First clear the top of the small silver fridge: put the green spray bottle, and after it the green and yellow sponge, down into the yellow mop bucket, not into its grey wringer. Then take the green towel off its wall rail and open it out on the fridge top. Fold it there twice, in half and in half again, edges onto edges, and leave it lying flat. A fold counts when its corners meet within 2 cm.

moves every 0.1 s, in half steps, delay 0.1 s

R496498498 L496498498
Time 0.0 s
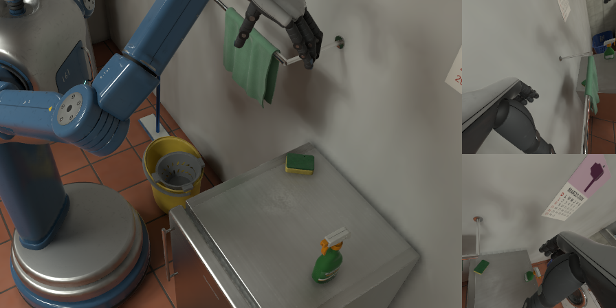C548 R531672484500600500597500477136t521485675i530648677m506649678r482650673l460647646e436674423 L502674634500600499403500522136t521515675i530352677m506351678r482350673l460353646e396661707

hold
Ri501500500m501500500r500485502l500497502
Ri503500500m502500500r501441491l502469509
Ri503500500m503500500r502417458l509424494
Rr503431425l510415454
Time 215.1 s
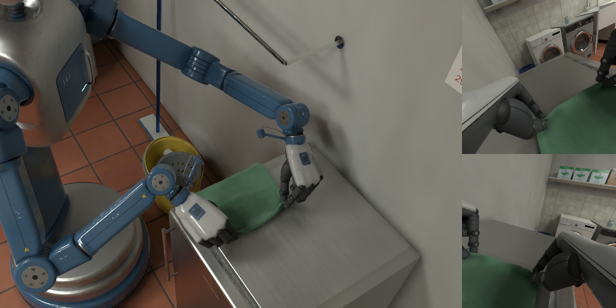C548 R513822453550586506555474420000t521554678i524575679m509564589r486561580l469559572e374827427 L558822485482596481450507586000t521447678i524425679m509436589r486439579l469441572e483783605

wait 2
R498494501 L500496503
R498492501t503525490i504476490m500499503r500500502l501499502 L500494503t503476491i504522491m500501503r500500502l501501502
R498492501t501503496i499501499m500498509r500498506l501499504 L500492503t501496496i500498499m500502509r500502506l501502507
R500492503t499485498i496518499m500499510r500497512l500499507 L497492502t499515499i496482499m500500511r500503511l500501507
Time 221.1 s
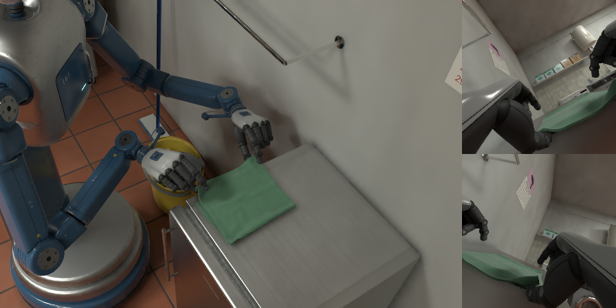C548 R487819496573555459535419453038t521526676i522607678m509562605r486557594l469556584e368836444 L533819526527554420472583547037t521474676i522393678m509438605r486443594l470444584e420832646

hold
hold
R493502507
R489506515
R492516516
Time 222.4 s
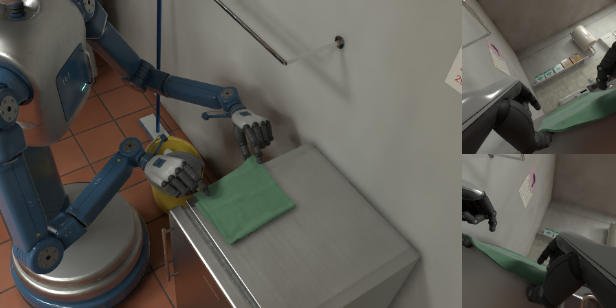C548 R489829498573555459535419453038t521526676i522607678m509562605r486557594l469556584e367837445 L533819526527554420472584547037t521474676i522393678m509438605r486443594l470444584e420832646

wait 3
R507496503
R514494505
R516490505
R510488503
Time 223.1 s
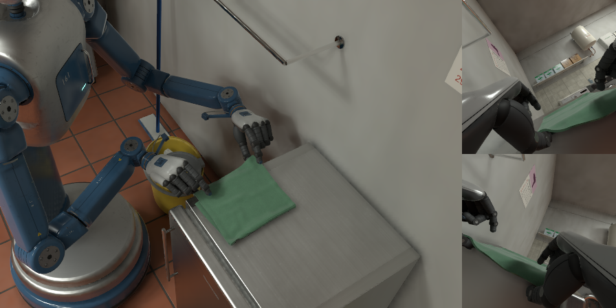C548 R490829498573555459535419453038t521526676i522607678m509562605r486557594l469556584e369837446 L533819526527554420472583547037t521474676i522393678m509438605r486443594l470444584e420832646

R504484502
R497482502
R495480504
R495482504
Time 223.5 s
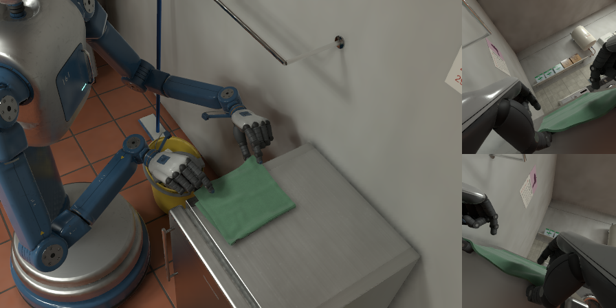C548 R492826499573555459535419453038t521526676i522607678m509562605r486557594l469556584e370837448 L533819526527554420472584547037t521474676i522393678m509438605r486443594l470444584e420832646

R495482504
R495480504e512498499
R495480504
R497480502
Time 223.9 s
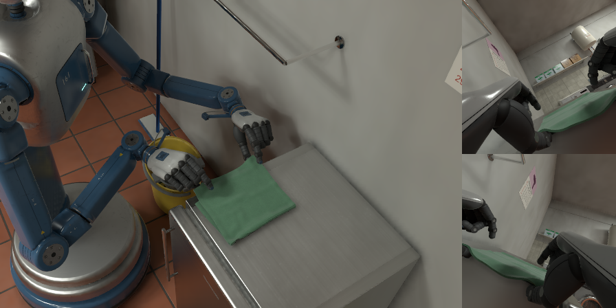C548 R491823500573555459535419453038t521526676i522607678m509562605r486557594l469556584e371837448 L533819526527554420472584547037t521474676i522393678m509438605r486443594l470444584e420832646

R497482500
R498480497
R497484492
R496490488
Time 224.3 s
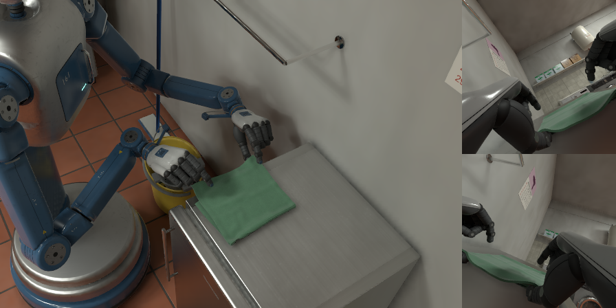C548 R491819500573555459535419453038t521526676i522607678m509562605r486557594l469556584e372837448 L533819526527554420472584547037t521474676i522393678m509438605r486443594l470444584e420832646

R494494485
R491496484
R487496485
R483498487
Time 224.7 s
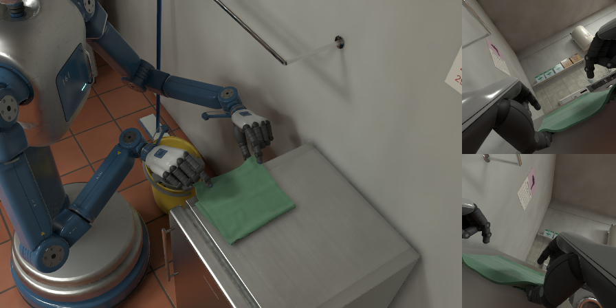C548 R490818497573555459535419453038t521526676i522607678m509562605r486557594l469556584e371836446 L533819526527554420472584547037t521474676i522393678m509438605r486443594l470444584e420832646

R489498491
hold
hold
hold
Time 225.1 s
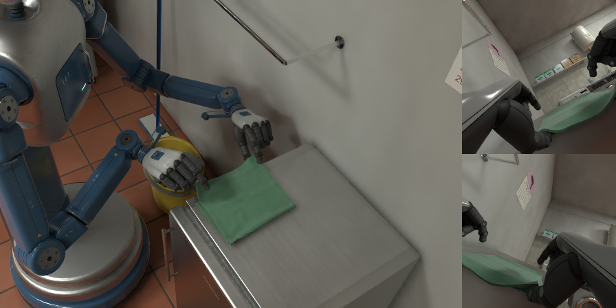C548 R488818496573555459535419453038t521526676i522607678m509562605r486557594l469556584e369836444 L533819526527554420472584547037t521474676i522393678m509438605r486443594l470444584e420832646

Rt500505500i500498500 Lt500495500i500502500
R496500501t500506500i500496500 Lt500494500i500504500
Rt500506500 Lt500494500
Rt500504500i500497500 Lt500496500i500504500
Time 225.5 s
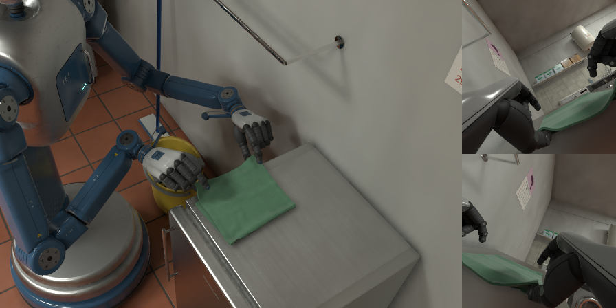C548 R488818496573555459535419453035t521528676i522606678m509562605r486557594l469556584e369836444 L533819526527554420472584547034t521472676i522394678m509438605r486443594l470444584e420832646

Rt500504500i500497500 Lt500496500i500504500
Ri500497500
Rt500503500i499497500 Lt500497500i499504500
Rt500503500i499497500 Lt500501500
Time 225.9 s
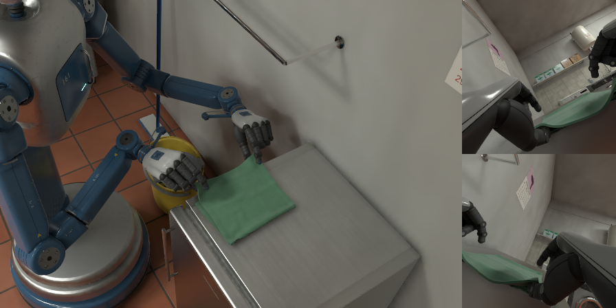C548 R488818496573555459535419453026t521535676i522601678m509562605r486557594l469556584e369836445 L533819526527554420472583547025t521466677i522399678m509438605r486443594l470444584e420832646

Rt500503500i500497500 Lt500502500i500504500
Rt500503500i500496500 Li500504500
Rt500504500i500496500 Li500504500
Ri500496500 Li500504500
Rt500503500i500496500 Li500504500
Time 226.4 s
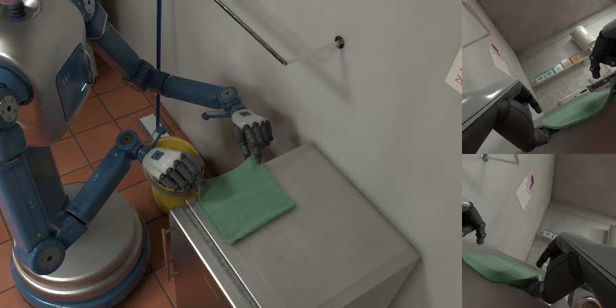C548 R488818496573555459535419453020t521539676i521596678m509562605r486557594l469556584e369836445 L533819526527554420472583547025t521467677i522404678m509438605r486443594l470444584e420832646

Rt500503500i500496500 Li500505500
Rt500504500i500496500 Li500505500
Ri500496500 Li500505500
Rt500503500i500496500 Li500505500
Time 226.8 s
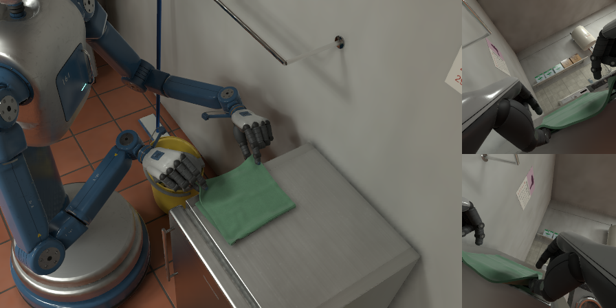C548 R488818496573555459535419453013t522543676i522592678m509562605r486557594l469556584e369836445 L533819526527554420472584547022t521467677i522409678m509438605r486443594l470444584e420832646

Rt500504500i500496500 Li500505500
Ri500496500 Li500505500
Rt499504500i500495500 Li500505500
Rt499504500i500495500 Li501505500
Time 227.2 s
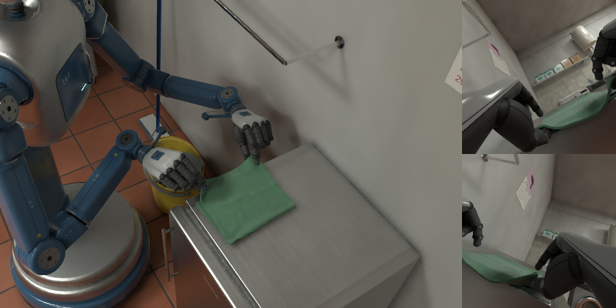C548 R488818496573555459535419453006t522547676i522587678m509562605r486557594l469556584e369836445 L533819526527554420472584547019t521467677i522415678m509438605r486443594l470444584e420832646

Rt500504500i501495500 Li501505500
Rt500504500i500495500 Li501506500
Rt500504500i500495500 Li500505500
Rt500504500i501495500 Li500506500
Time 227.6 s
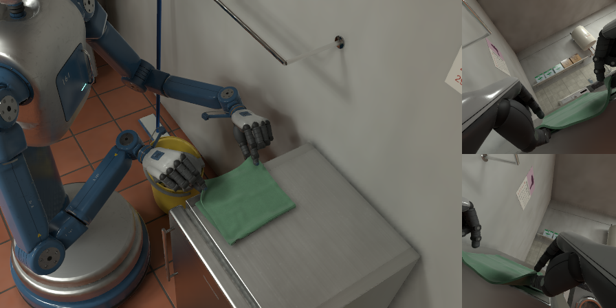C548 R488818496573555459535419453000t521552677i523581678m509562605r486557594l469556584e369836445 L533819526527554420472584547016t521467677i523421679m509438605r486443594l470444584e420832646

Rt500504500i501495500 Li501506499
Rt500505500i501494500 Li501506499
Rt500506500i501494499 Lt500491499i501506498m500500499r500500499
Rt500507499i501493498 Lt500496500i499500500m500499500r499500500
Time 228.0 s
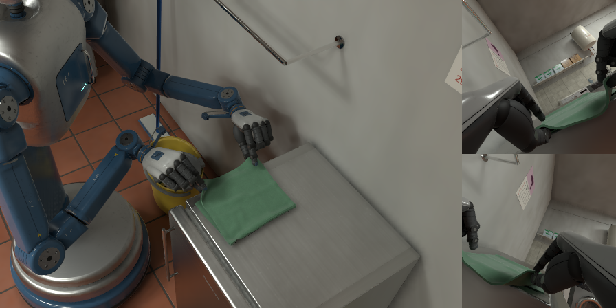C548 R488818496573555459535419453000t521554677i523577679m509562605r486557594l469556584e369836445 L533819526527554420472584547012t521467677i524429678m509438605r486443594l470444584e420832646

Rt500508497i501492497 Lt500494500i500498500m500500501
Rt502518493i503481493m500499497r500500497l501500497 Lt500492499i500502499m500500499r500500499l501500499
Rt503528489i505471489m500499495r500500496l501501496 L499498498t500492499i501506498m500500497r500499498l501500498
Rt503531488i506469487r500500496 Lt500494499m500500496r500499497l501500497
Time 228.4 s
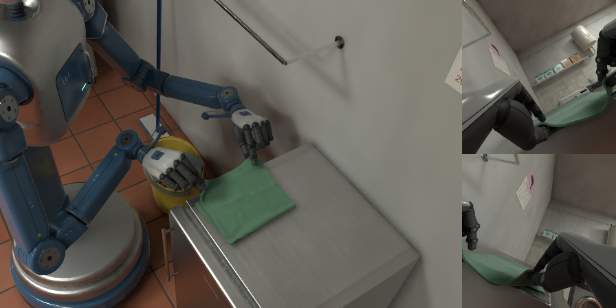C548 R488818496573555459535419453000t521556677i523576679m509562604r486557593l470556584e369836445 L533819526527554420472583547005t522461676i524432676m509438605r486443593l470444584e420832646

Rm500500495r500500496l501501496 Lt500496499i501504499m500500496r500499497l500500497
Rm500500495r500500496 Lt501493498i501504498m500500497r500499497l500499497
R498500501r500501496l501501497 Lt501492498i501505498m500500497r500499497
Rm500500496r500501496l500501497 L498500501t500491498i501506497m500500497r500499497l501499498
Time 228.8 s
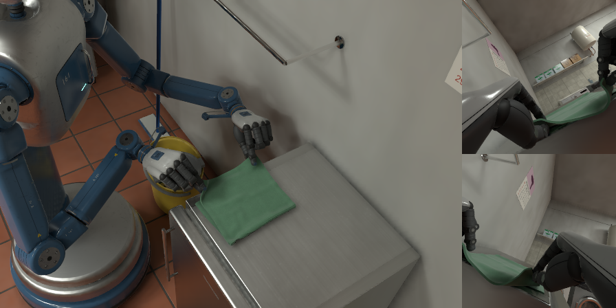C548 R488818496573555459535419453000t519559676i523574679m509562597r486557587l470557578e369836445 L533819526527554420472583547000t522458676i525435676m509438600r486442589l470444581e420832646

R498500501m500500496r500501496l500501497 Lt500491498i501508497
Rm500500496r499501496l500501497 Lt500490498i501509497m500500498r500500498l500500498
R498500501m500501496r499501497l500501497 L497498500t501489497i502510496
Rr499501497 L497500502t501487497i502510496m500500498r500499498
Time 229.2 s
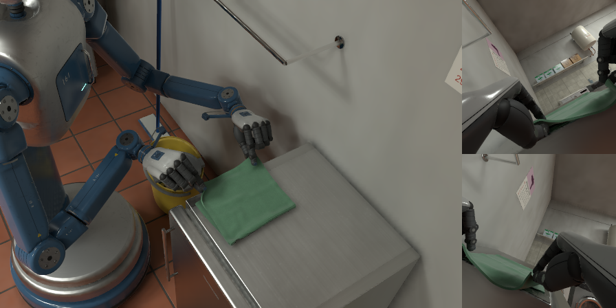C548 R488819496573555459535419453000t518560676i524573678m509562592r486558582l470558575e369836445 L533820526527554420472584547000t522457676i525435676m509438597r486442587l470443578e420832646

R498500501m500502498r500502498l500501499 Li502510496l501500499
Lt501484496i502511495
R497500502r500502499 Lt501483496i502512495m500499499r499500498l501499499
L497500500t501483495i501514494m500499498l500499499
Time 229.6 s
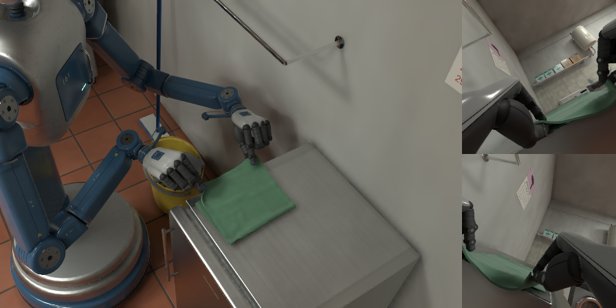C548 R488819496573555459535419453000t518560676i524573678m509564589r486560580l469560573e369836445 L533820527527554420472584547000t522457676i527436676m509438595r486441585l470443577e419832646

R497500500 L498500501t500482495i500515493r500499498l500499499
R497500500 Lt500481494m500500498l500500499
Lt501480494i502517492l501500499
R498500501 L497498500t502479494r500500499l501500499
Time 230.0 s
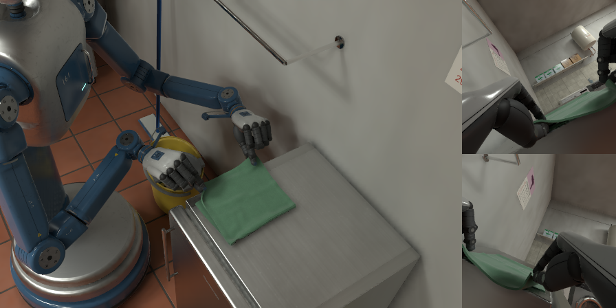C548 R488819497573555459535419453000t518560676i524573678m509564589r486561579l469560572e369836445 L533820527527554420472584547000t521456676i525435676m509437593r486440583l469442576e419832646

R498500501 L498500501t502478493i504519491m500500499r499499498
R498500501 Lt502477493i504520491m500499498l500499499
Li504521490l500499499
R498500501 L497498500t502476492i504522489r500499499
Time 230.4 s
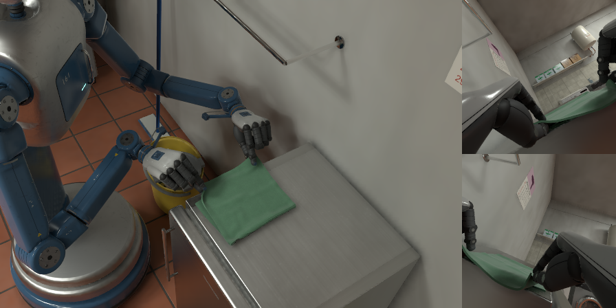C548 R488820497573555459535419453000t518560676i524573678m509564589r486561579l469560572e369836445 L533821527527554420472584547000t521456676i525435676m509437592r486440581l469441574e419832646

Lt502474491i504522489m500500499r500499498l500500499
R496500501 L497500502
R496500501e506496495 Lm500500499l500500499
Re506496495 Lm500500499
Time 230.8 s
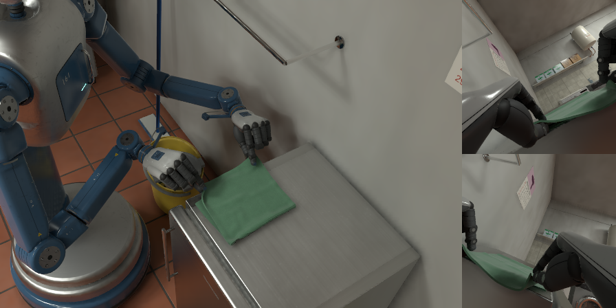C548 R488820497573555459535419453000t518560676i524573678m509564589r486561579l469560572e369837446 L533821527527554420472584547000t522455676i525435676m509436590r486439580l469441573e419832646

hold
hold
hold
hold
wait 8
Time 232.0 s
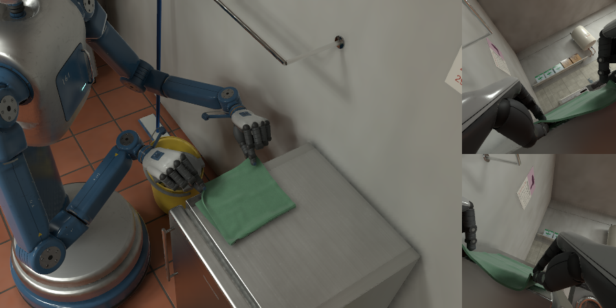C548 R488820497573555459535419453000t518560676i524573678m509564589r486561579l469560572e369836445 L533821527527554420472584547000t521455676i525435676m509436589r486439580l468441573e419832646

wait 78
R499500498t506521491i504477490m500500501r500500501l501499501
R499502498t504502498i500500499m500499507r500500504l502497504
Rt503484501i497517500m500499508r500497511l501498507
R497502500t503485500i495522500m500498512r500497511l501497509
Rt501479501i496520500m499499510r500498508
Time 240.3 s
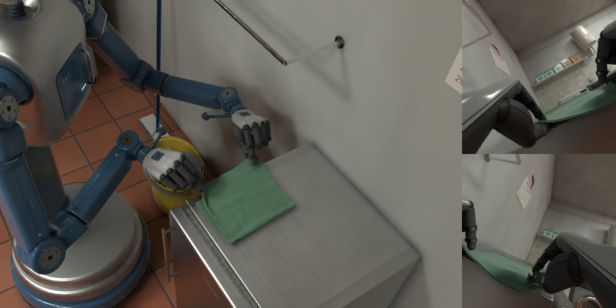C548 R488821497573555459535419453000t520557675i525577678m509563595r486560585l470557577e369836445 L533821527527554420472584547000t521455676i525435676m509436589r486439580l468441573e419832646

R498502501i498510500m500498505r500499504l500498504
Rt499489501m500500503l500500502
R498502501t499491501
R500502500t499490502
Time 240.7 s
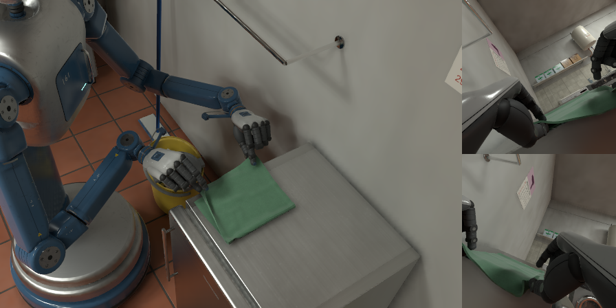C548 R488821497573555459535419453016t522542675i522596678m509561604r486557593l470555583e369836445 L533821527527554420472584547000t521455676i525435676m509436589r486439580l468441573e419832646

R501504502t498490502
R504502502t498489502
R504504502t498489502
R506504501t499488502
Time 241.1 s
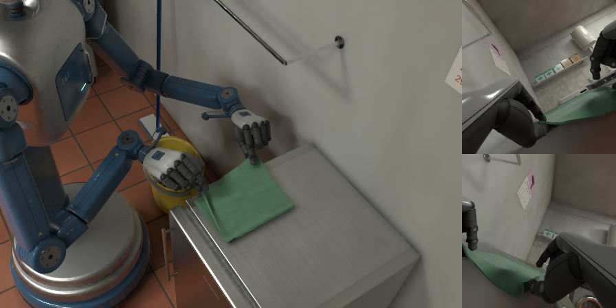C548 R488821498573555459535419453018t521540676i522597678m509561605r486557593l470555584e369836446 L533821527527554420472584547000t521455676i525435676m509436589r486439580l468441573e419832646

R506504501t499487502
R507506503
R507506503t500487502
Rt500486501
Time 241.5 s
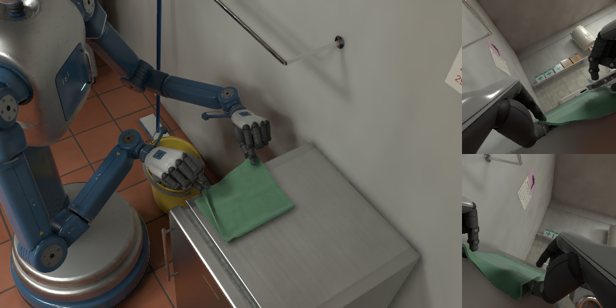C548 R489821499573555459535419453021t521537677i522597678m509561605r486557593l470555584e370837447 L533821528527554420472584547000t521455676i525435676m509436589r486439580l468441573e419832646

Rt499493500
Rt499499500
Rt499502500
Rt499504500
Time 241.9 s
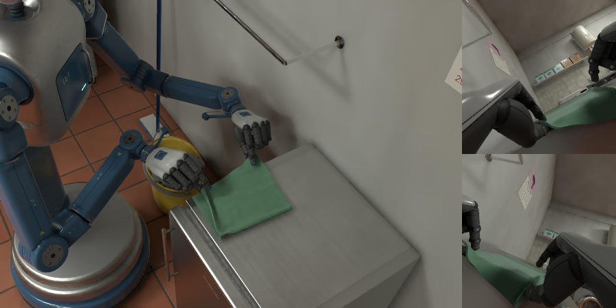C548 R490821499573555459535419453032t521526678i522597678m509561605r486557593l470555584e371837447 L533821527527554420472584547000t521455676i525435676m509436589r486439580l468441573e419832646

Rt499506499
Rt499508499
Rt499509499
Rt499509499
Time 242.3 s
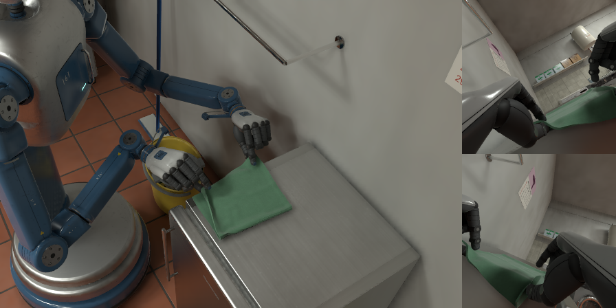C548 R490822499573555459535419453029t521529677i522597678m509561605r486557593l470555584e371837447 L533821528527554420472584547000t521455676i525435676m509436589r486439580l468441573e419832646

Rt499509499
Rt499508499
Rt499507499
Rt498506499
hold
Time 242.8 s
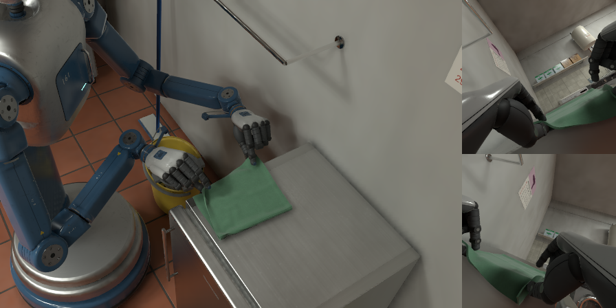C548 R490821499573556460535419453022t522536677i522597678m509561605r486557593l470555584e370837447 L533821528527554420472584547000t521455676i525435676m509436589r486439580l468441573e419832646

hold
hold
Rt497504499
hold
hold
hold
hold
Rt497502500
hold
hold
Rt497502500
Rt497501500
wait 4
Rt497500500
hold
Rt496500499
hold
Rt496500499
hold
hold
Rt497500500
hold
Rt497500501
hold
hold
Rt497499500
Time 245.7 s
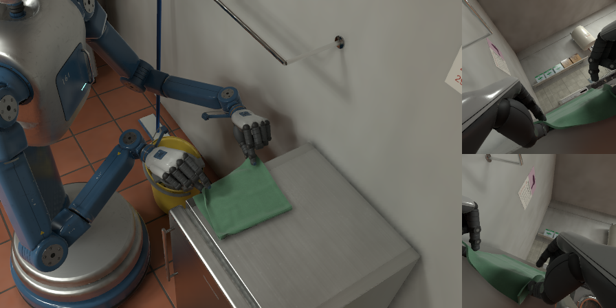C548 R490821499573555460535419453022t521536676i522597678m509561605r486557593l470555584e371837447 L533821528527554420472584547000t521455676i525435676m509436589r486439580l468441573e419832646

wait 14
Rt497498500
hold
hold
hold
hold
Rt498500500
hold
hold
hold
R493500490i500501500
R485500486t498499500i500502500
R479502488t498495500i500505500
